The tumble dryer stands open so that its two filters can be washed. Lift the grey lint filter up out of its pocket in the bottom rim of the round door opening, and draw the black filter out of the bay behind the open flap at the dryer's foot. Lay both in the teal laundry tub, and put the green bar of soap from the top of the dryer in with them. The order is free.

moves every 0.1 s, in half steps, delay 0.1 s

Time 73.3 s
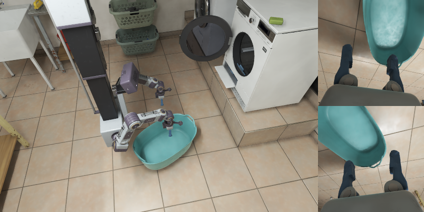C549 R499828470500600500519500402072e443753441 L485834549500600500519500402072e424754547

hold
R500494500 L500494500
R500480500e500482500 L500480500e500482500
R500464500e500464500 L500464500e500464500
R500454500e502450500 L500454500e502450500
R500458500e502454500 L500458500e502454500
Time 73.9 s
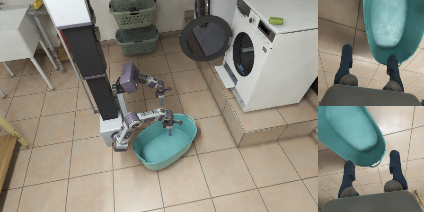C549 R499825470500600500519500402072e443751441 L485831549500600500519500402072e424752547

R500472500e502468500 L500472500e502468500
hold
hold
hold
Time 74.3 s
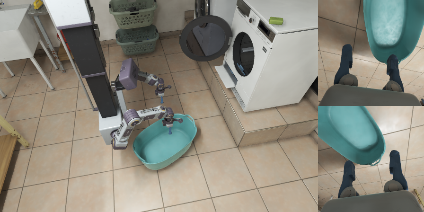C549 R499820470500600500519500402072e443744441 L485826549500600500519500402072e424746547

hold
R502498500500498500500
R505496506498492496500
R507492515495478490500e499500506
R512486527490458483500e499502508
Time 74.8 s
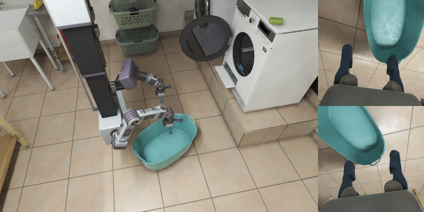C549 R499820470501600500522499402072e443744441 L485826549500600500519500402072e424746547

R515476537486438477500e501502510
R514466541480424474500e499502514
R508456543471416472500e498502518
R499452540466414473500e498502518
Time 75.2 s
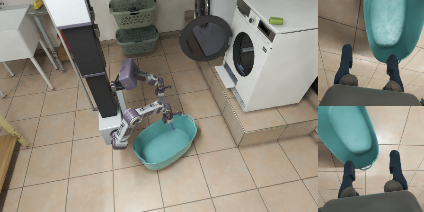C549 R501816475514599494551488415072e443745443 L485826549500600500519500402072e424746547

R491450533464418477500e498502518
R484454523464430483500e497502514
R483462516471446488500e497502512
R487474509479466494500e499502510
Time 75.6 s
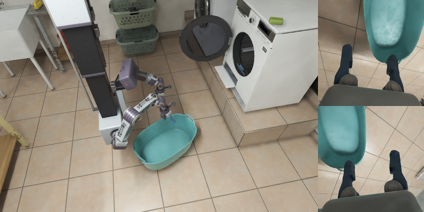C549 R500808480530594486578467447072e443745445 L485826549500600500519500402072e424746547

R492486505488482497500
hold
hold
hold
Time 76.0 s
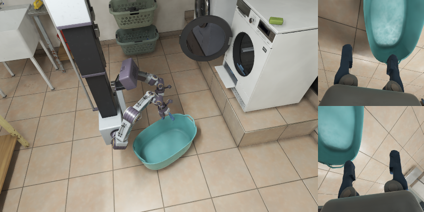C549 R499806481534593483583462459072e442745447 L485826549500600500519500402072e424746547

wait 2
L506508495498502498500
L517522486493504493500
L532544471488508483500
L548566452480510474500e535522515
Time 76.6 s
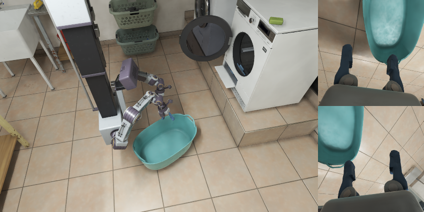C549 R499806481534593483583462459072e442745447 L486828548502600498518498402072e426747548

L558584429469510465500e546532518
L566594404454508458500e556544521
L566592384442502451500e561554529
L561582368429490448500e565564532
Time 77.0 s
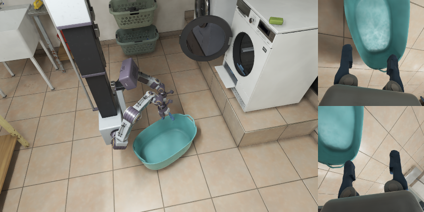C549 R499806481534593483583462459072e442745447 L494839540516598485512483402072e432751550

L552562365417476447500e563572535
L545540374409462450500e561578537
L537518396406450456500e557584535
L530502429407440464500e551586534
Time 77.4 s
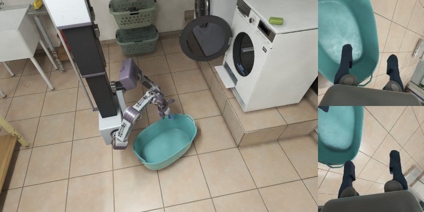C549 R499806481534593483583462459072e442745447 L504851517546573449510439422072e444764556

L525494464411434472500e545586530
L517494492420432481500e537580529
L513496515433434488500e528572526
L506500526447444493500e522560518
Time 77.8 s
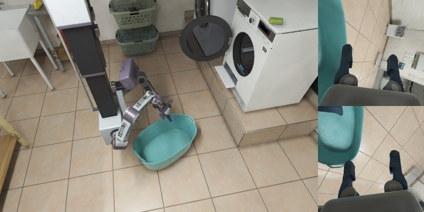C549 R499806481534593483583462459072e442745447 L507850510571542443518411457072e449774559

L504504526462456497500e515546513
L502504520476472498500e511530507
hold
hold
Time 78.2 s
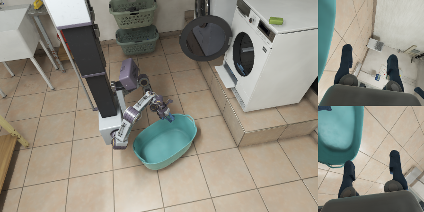C549 R499806481534593483583462459072e442745447 L508851514586527456523404487072e452782562

hold
hold
hold
B503500501
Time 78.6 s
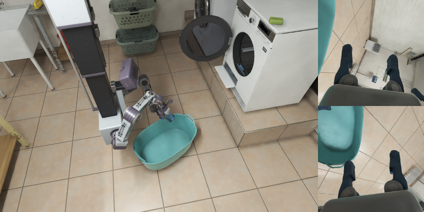C549 R499806481534593483583462459072e442745447 L508851514586526457523403488072e452782562

B508500504
B515499507
B522499511
R504500500 B528499514
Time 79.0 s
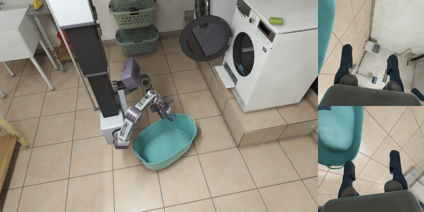C549 R502806483534593484583462460072e446745448 L512851516587526458523403489072e454782563

B534499517
B540499519
B546499522
B552500525
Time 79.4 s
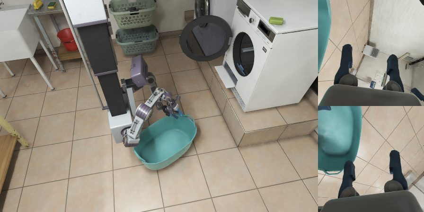C549 R517806491535593485585462464072e461745452 L525851525589526463524403490072e464782568

B557500527
B561499529
B564499531
B567499533
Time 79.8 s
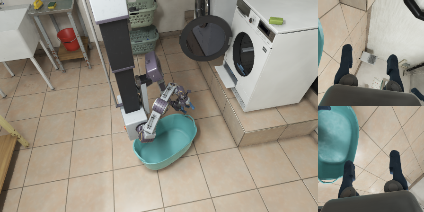C549 R540806506536593488588462471072e486745462 L545851540592526470525403492072e480782577

B570500535
B573500536
B575500537
B577499537
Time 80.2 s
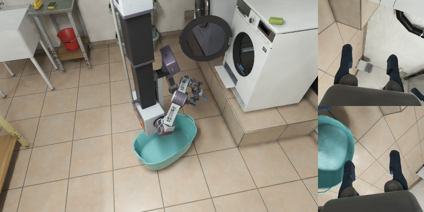C549 R566806527537593492590462480072e516745477 L567851561594526479525403494072e499782591

B577499537
L500500500 B577499537
B576500537
B576500537
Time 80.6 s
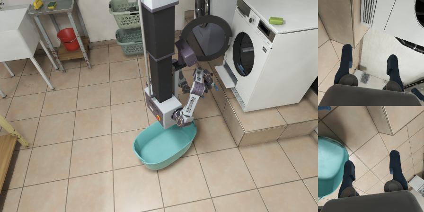C549 R592806552538593496592462490072e547745497 L590851586596526489526403497072e518782609

B574500536
B572499535
B569499534
B565499532
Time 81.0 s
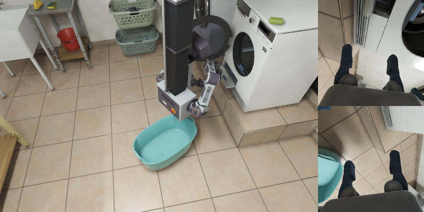C549 R614806578538593500593462499072e576745520 L608851612597526499526403500072e535782627

B561500530
B557500528
B553499526
B548499523
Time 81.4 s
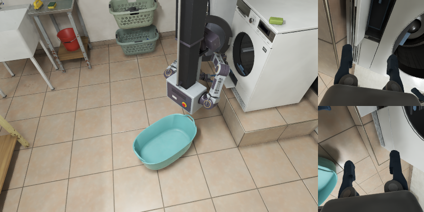C549 R630806602538593503592462507072e597745541 L621851635596526508526403502072e547782645

B542499520
B536499517
B530499515
B524499512
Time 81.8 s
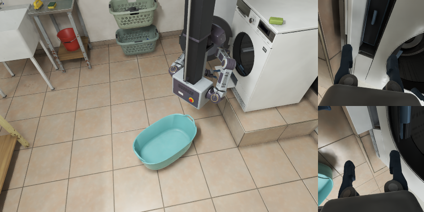C549 R640806618537593505592462512072e611745556 L629851651596526513526403503072e555782657

B517500508
B510500505
hold
hold
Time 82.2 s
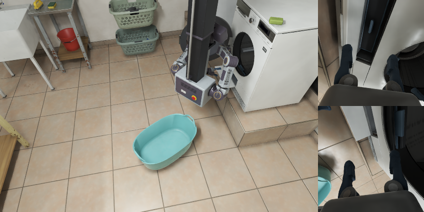C549 R643806625537593506591462514072e617745563 L632851657595526515526403504072e558782663

hold
hold
hold
R523504514500500500460 L521504510500500500460
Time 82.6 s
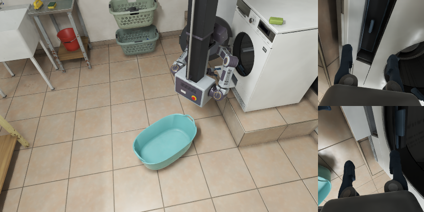C549 R643806624537593506591462514072e617745563 L631851657595526515526403504072e558782662

R548510526500498500460 L542508520500498500460
R569514536500498500460 L561510531500498500460
R578514539500498500460 L569512534
R575516536500498500466 L575518530500498500461
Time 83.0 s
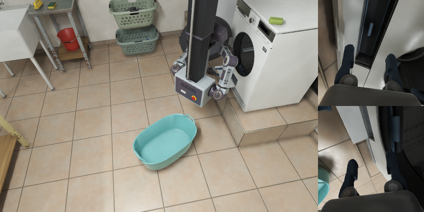C549 R650807628537593506592463515053e618747567 L638852660595526516525403504061e560784662

R573518528 L580526523
R570518522 L586532517
R570520518 L590534516
R572530518 L596534516
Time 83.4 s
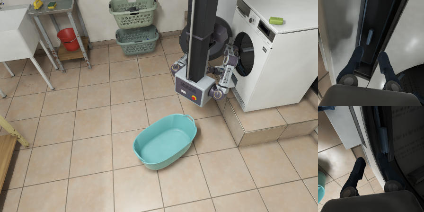C549 R661810633536593506592463516024e621752573 L651856663595525516525403504026e564790660

R570540518 L598534518
R562548515 L588528514
R547552510 L571522512
R533546507 L549514508
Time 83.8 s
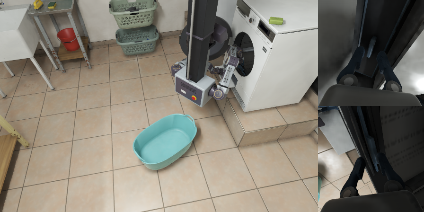C549 R672817635536593506592463516024e627758578 L667861666595526516525403504026e571804655

R520538504 L533510505
R510524503
hold
hold
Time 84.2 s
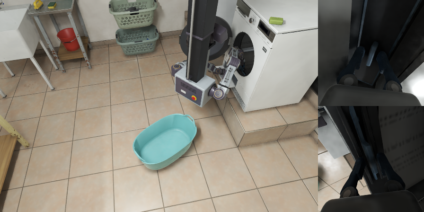C549 R675822636537593506591463516024e629761579 L671863667595526516525403504026e573808652

R500502500502500500476 L500500500500500500474
hold
hold
hold
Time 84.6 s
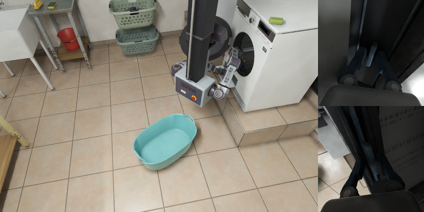C549 R675822636537593507591463516022e629761579 L671863667595526516525403504015e573808652

hold
hold
hold
hold
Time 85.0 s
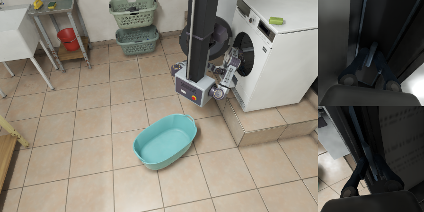C549 R675822636537593507591463516010e629761579 L671862667595525516525403504010e573808652

hold
hold
R500486498 L488498497
R500470498 L478494496498500502500
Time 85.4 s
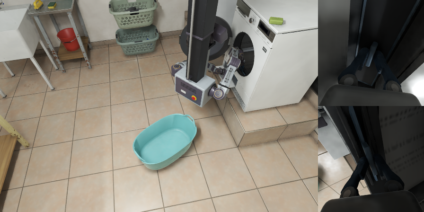C549 R675822636537593507592463516010e629761579 L671862667595525516525403504009e573808652

R500448498498500498500 L469486495
R502434500 L469476495
R502424502 L469474495
R502418502 L467476495
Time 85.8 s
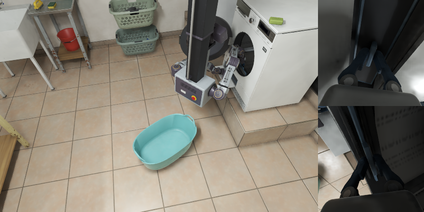C549 R674815635536593506592464516009e627759579 L666860666595526516526404505009e571803654

R502418502 L463484495
R500424502 L457492494
R494436501 L453494494
R482448498 L449494490
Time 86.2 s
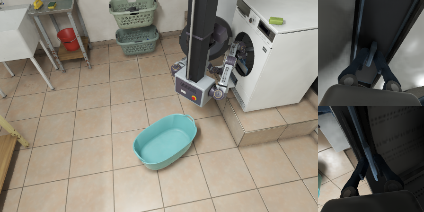C549 R674803635536593506592464516009e622758580 L660858665595527516526404505009e569797657

R457464490 L443488489
R430474478 L436480481
R405486464e475446442 L431466468
R387494452e480442427 L428452452
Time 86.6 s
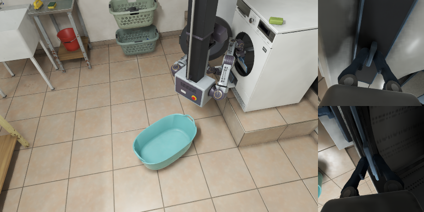C549 R666797633538592506591462516009e617752576 L649856662595527516526404505009e564790660

R377504443e485446419 L430438434
R378510440 L437434423
R410510454 L457448440
R447506472 L477468462
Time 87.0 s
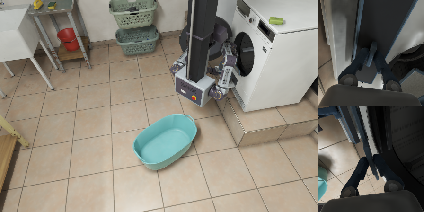C549 R649797625538592506591462516009e615746566 L640847653595527516526404505009e561781660

Le501484490
hold
hold
hold
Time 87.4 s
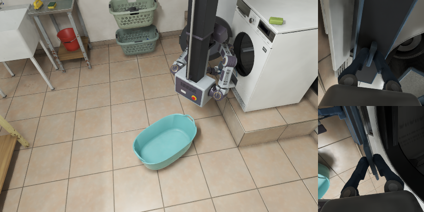C549 R645798623537593506591462516009e614744562 L638845650595526516526404505009e560777659

hold
hold
B497502496
B489506485
R498500498 B477514468
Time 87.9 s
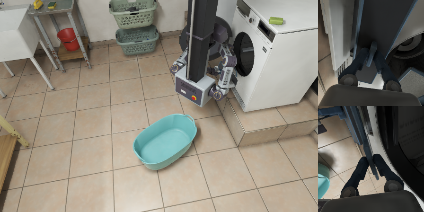C549 R645798623537593506591462516009e614744562 L638845649595526516526404505009e560777658

B466521452
B457527439
B452531432
B449533428
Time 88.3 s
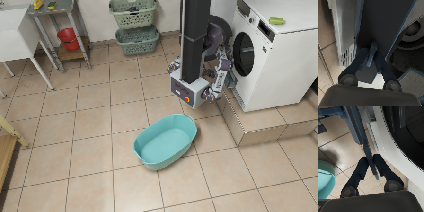C549 R637798608538593501593462504009e599744551 L633845635596526504526404502009e557777653

B450533429
B455530435
B462524445
B472518459
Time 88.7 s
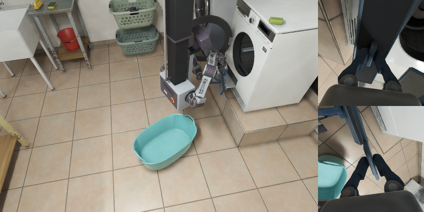C549 R619798585537593494592463486009e571744537 L621845613595527485526404496009e550777646

B483510475
B494503490
B497498493
B494494486
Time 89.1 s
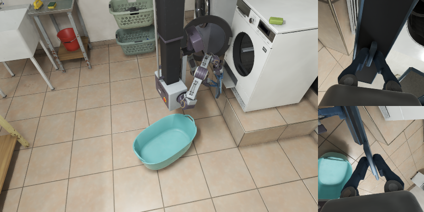C549 R610798577536593490590463478009e559744534 L615845604594527477526404494009e547777644

B489491475
B484488466
B479486457
B475484449
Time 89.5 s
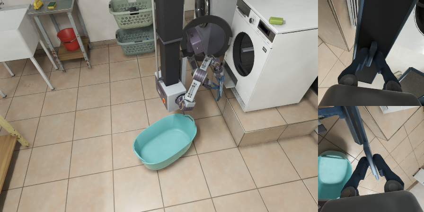C549 R610798566536593488588462472009e555744526 L615845593592526471525404493009e550777637

B471481442
B468479435
B465477429
B463476424
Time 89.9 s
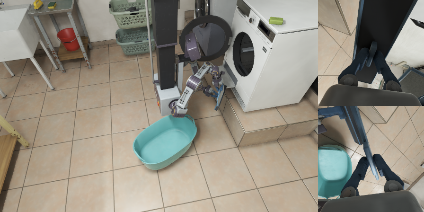C549 R601798538533593483583462458009e540744507 L611845564586526456524404488009e554777617

B462475421
B460475417
B459474415
B458473414
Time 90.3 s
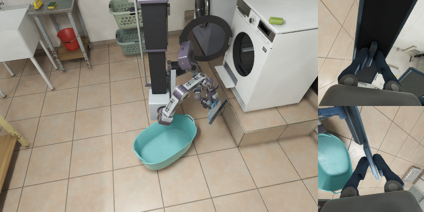C549 R582798502529593476571462441009e516744486 L598845525574526438521404483009e554777590

B458473415
B459474415
B460474417
B462475421
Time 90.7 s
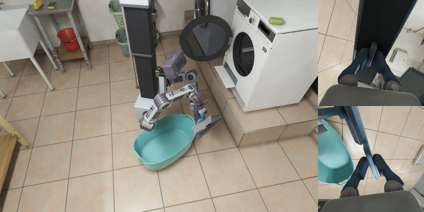C549 R548798465521593469552462424009e476744467 L570845483554526420515404478009e544777554

B464476426
B466478430
B469480436
B473482443
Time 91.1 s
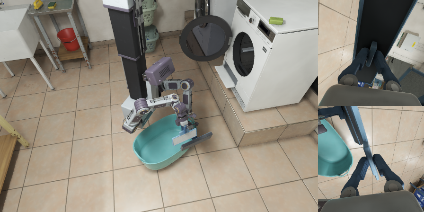C549 R520798446515593465537462415009e454744462 L544845459538526411511404476009e535777537

B477484451
B481486459
B485489468
B489492477
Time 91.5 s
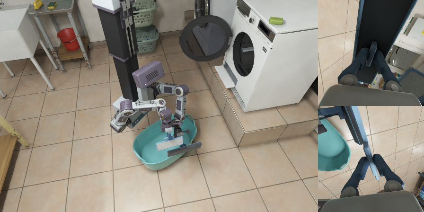C549 R496798435509593464524462411009e433744460 L522845445525526407507404475009e524777523

B493495486
hold
hold
hold
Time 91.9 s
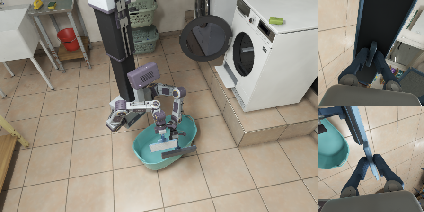C549 R488798433507593463520462409009e426744461 L514845441520526406506404474009e520777519

hold
hold
hold
hold
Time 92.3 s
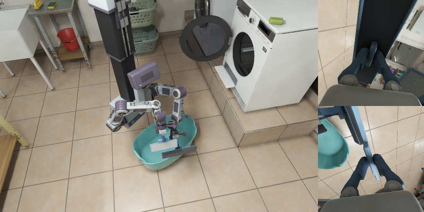C549 R488798433507593463520462410009e426744461 L515845441520526406506404474009e520777519

R496526522508512497500 L500512526512508495500
R490554547516522495500 L501526554523518490500
R486578567521532492500 L501536578533526487500
R485586576523536490500 L501540586537530487500
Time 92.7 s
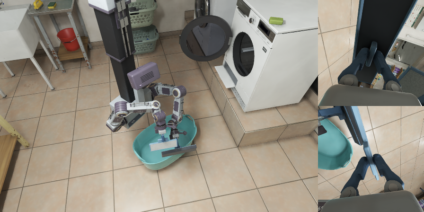C549 R488803436507594466513466407009e426744459 L515847445516532407502405468009e520775520

R485586578525538490500 L502542588539530487500
R485586578527538490500 L502544588539530487500
R485588578527538492500 L502544590541530484500
R485588578527536492500 L502542592541530484500
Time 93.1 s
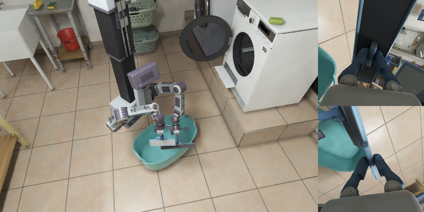C549 R485816448506597477492478403009e427747450 L515853459505550413488414450009e520770525

R485588580527536492500 L504542592541530484500
R485588578527538490500 L504542592541530486500
R485588578527538490500 L504542592541530486500
R487588577527538490500 L504542592541530484500
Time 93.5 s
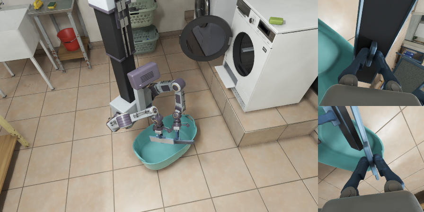C549 R483830460508599489472492404009e430753442 L515860473497567426472428436009e519766529

R485588580527538490500e539556464 L504542594539530485500
R487586579527538490500e544560470 L504542594539530485500
R485586580527538490500 L504542594541530486500
R487586579527538492500 L504542594541530484500
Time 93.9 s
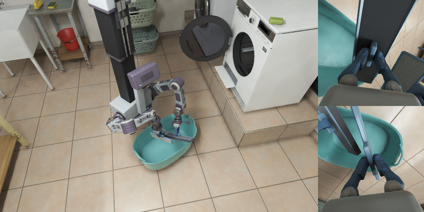C549 R481844472513599501453507412009e436761437 L516867488492581442456445429009e517763529

R485588578527538492500 L504540594541530484500
R487588577525536490500 L504540594541530484500
R488590575525536490500 L504540596541530484500
R492592571525536490500 L506540594541530484500
